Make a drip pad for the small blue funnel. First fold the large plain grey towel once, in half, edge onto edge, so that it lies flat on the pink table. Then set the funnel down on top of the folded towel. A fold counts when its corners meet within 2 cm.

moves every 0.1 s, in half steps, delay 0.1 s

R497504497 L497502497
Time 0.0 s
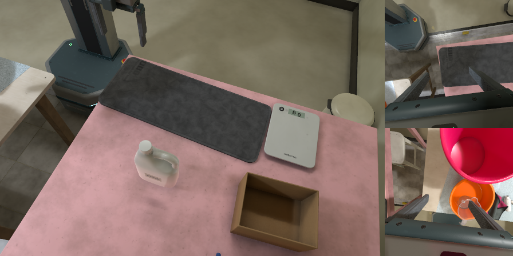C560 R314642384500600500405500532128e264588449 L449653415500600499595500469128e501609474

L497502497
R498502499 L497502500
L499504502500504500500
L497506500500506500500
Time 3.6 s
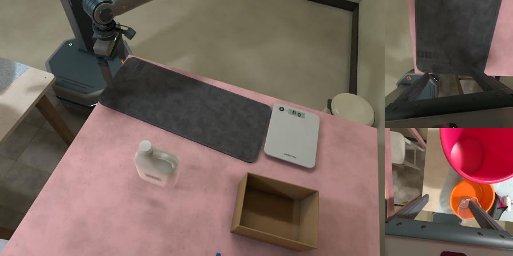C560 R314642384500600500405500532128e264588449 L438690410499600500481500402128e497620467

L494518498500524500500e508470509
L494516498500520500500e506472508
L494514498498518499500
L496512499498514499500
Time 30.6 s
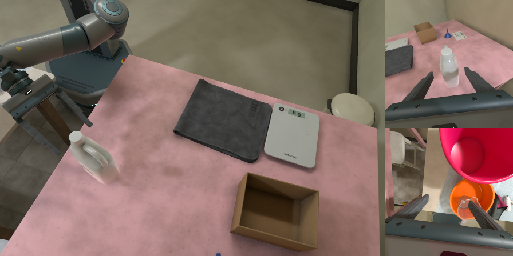C560 R314642384500600500405500532128e264588449 L424664329564558451440499420100e440640418

L550480601486496504500e616488555
L579492595483496504500e633482570
L602500572482494506500e633476578
L616506550482494506500
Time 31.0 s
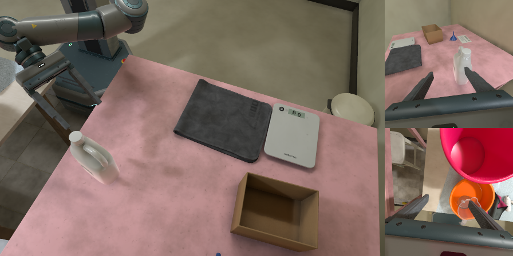C560 R314642384500600500405500532128e264588449 L435659347564555446441489420100e460638428

R498504496 L625510521481494507500
L629510503481494507500
L630512488481494507500
L629512482482494506500
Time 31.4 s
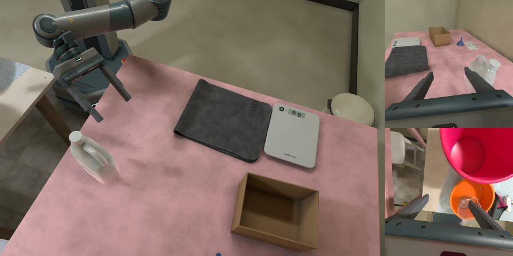C560 R314642384500600500405500532128e264588449 L453661350563551442444478420100e473636438

L627512478482494506500
L629512476482494506500
L629512476481494507500
L629512479481494507500
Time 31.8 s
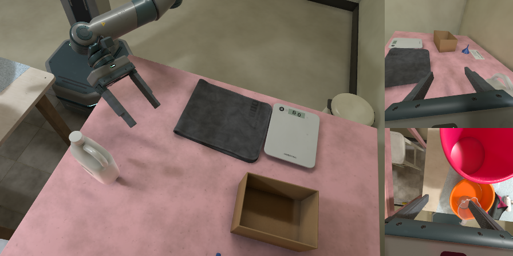C560 R314642384500600500405500532128e264588449 L475662346564547439448468421100e484631449

L629510479481494507500
L629510479482494506500
L629512476482494506500
L629512476482496506500
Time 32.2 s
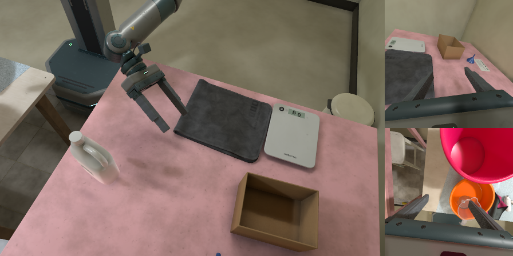C560 R314642384500600500405500532128e264588449 L498664343565543437453457423100e491627457

L628512471483496507500
L627514467483496507500
L623516456486496507500
L618518449488496505500
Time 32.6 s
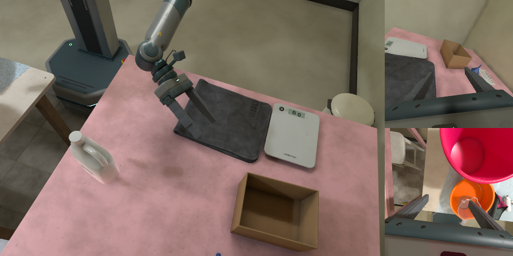C560 R314642384500600500405500532128e264588449 L520666338565539434457448426100e494624461

L615518438490496505500
L607520434492496506500
L593520438
L575516446495498503500
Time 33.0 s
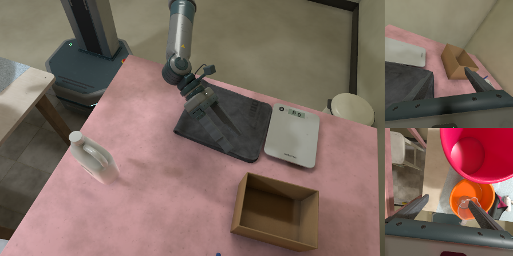C560 R314642384500600500405500532128e264588449 L539669329565538434461442428100e489630456

L555512458496498502500
L537508469
L520506480
hold
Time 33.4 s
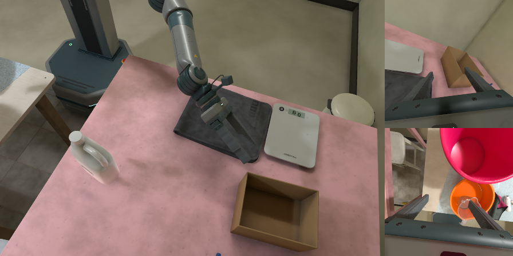C560 R314642384500600500405500532128e264588449 L550671322565538434462440429100e479634445

hold
hold
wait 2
Re493492505 Le518488516
R497502497e493494505 Le521492515
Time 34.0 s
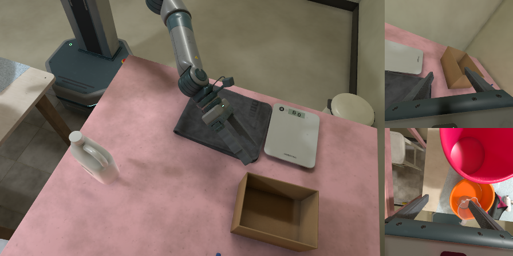C560 R314642384500600500405500532128e264588449 L550671322565537434462440429100e479634444

Re495496506 L500500497e524496518
Re496498507 Le523504520
R498500496e499502507 Le524508521
Re502504507 Le524512521
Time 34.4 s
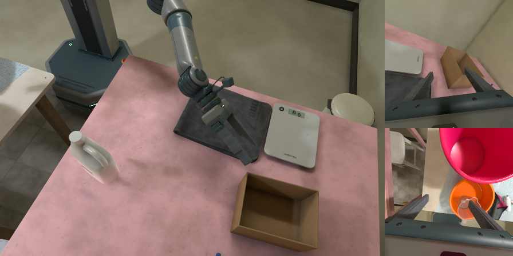C560 R314642384500600500405500532128e264589449 L549671322565537434462440429100e480635444

Re503506508 Le524516521
Re503508508 Le524518521
Re505510510 Le524520521
Re508512509 Le524522521
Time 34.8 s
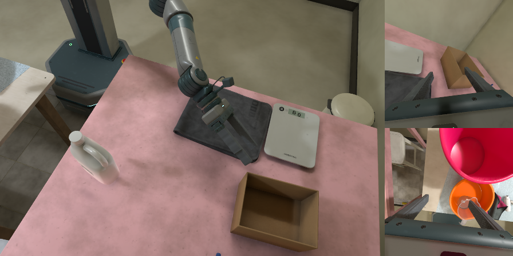C560 R314642384500600500405500532128e266592450 L550671322565537434462440429100e481638445

Re509514511 Le523526520
Re509514511 Le521528518
Re509512511 Le520526517
Re509512511 Le518526516
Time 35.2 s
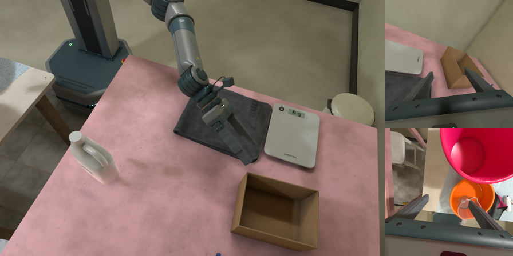C560 R314642384500600500405500532128e268595451 L550671322565537434462440429100e483643446

Re512512510 Le518524516
Re514514512 Le517526514
Re516514512 Le517528514
Re518514513 Le515530513
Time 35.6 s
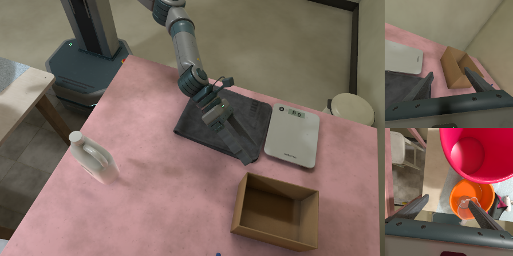C560 R314642384500600500405500532128e272599451 L550671322565537434462440429100e483649446

Re521514513 Le514532512
Re524516512 Le512532510
Re524514512 L498502496e512532510
R498504496e519512511 Le511526509
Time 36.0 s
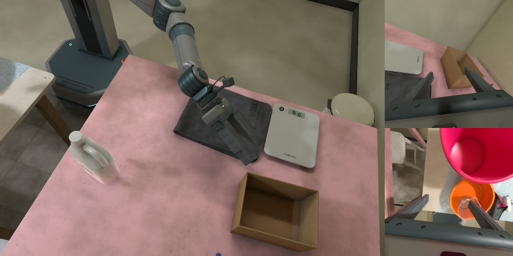C560 R314642384500600500405500532128e277604453 L550671322565538434462440429100e484655446

Re515506510 Le511520512
Re509502511 L500502497e511514512
L498504499e514508515
Le514504515
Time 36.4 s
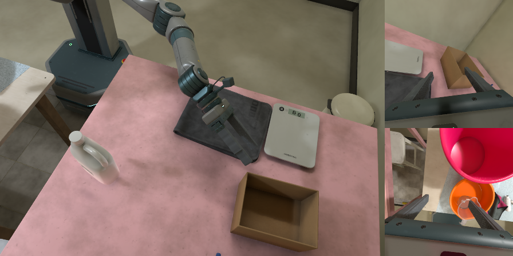C560 R314642384500600500405500532128e281607454 L550671322565537434462440429100e483659445

hold
hold
hold
L510510488500496500518
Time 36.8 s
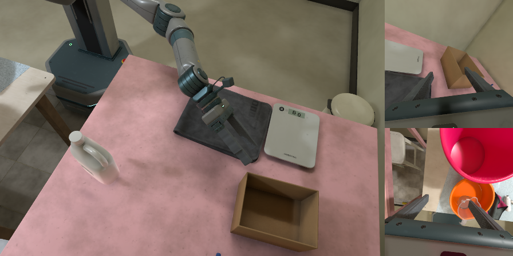C560 R314642384500600500405500532128e283608454 L550671322565537434462440429100e484660445

L523518480500494500500
L529526467498494499500
L530528462
L523528467
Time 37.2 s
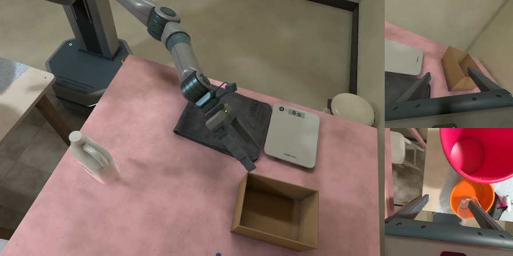C560 R314642384500600500405500532128e283608454 L553674319567537435464440428118e479660440

L517526475
L509522484
L504520490498500499500
L501516496
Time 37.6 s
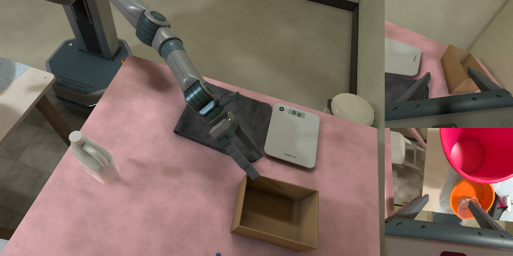C560 R314642384500600500405500532128e283608454 L556678315567537435464440429118e470659432

L500510500
L500504506503500497500
L501502511507498495500
L501498520515498489500
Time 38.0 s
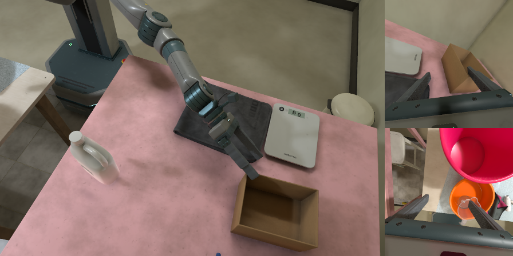C560 R314642384500600500405500532128e282608454 L556679316568536436463440429119e473661434

L501492527522498484500
L501488535527498478500
L499486538529500475500
L499484538531500476500
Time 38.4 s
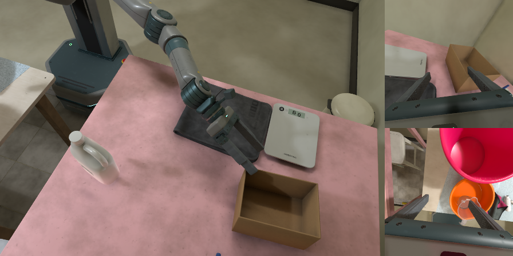C560 R314642384500600500405500532128e283608454 L556677321571537440459452422118e476661437

L497482537532500478500
L497482537531498479500
L497482537531498479500
L498482536531498479500
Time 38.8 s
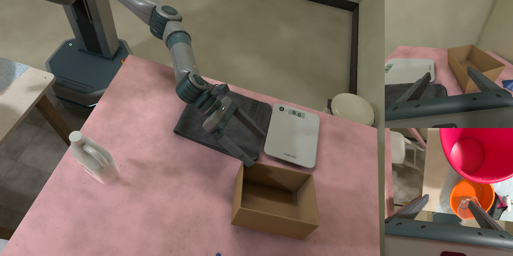C560 R314642384500600500405500532128e283608454 L556674328576537447455473415118e481660442

L497484531531498482500
L496484523530498484500
L495486515527498487500
L488488495
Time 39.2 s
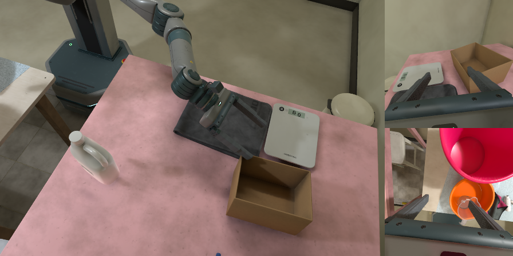C560 R314642384500600500405500532128e283608454 L555670334581538455454493412118e482659444

L481492476510500495478
L473492455
L469494444501500498460
L470496445498500499464
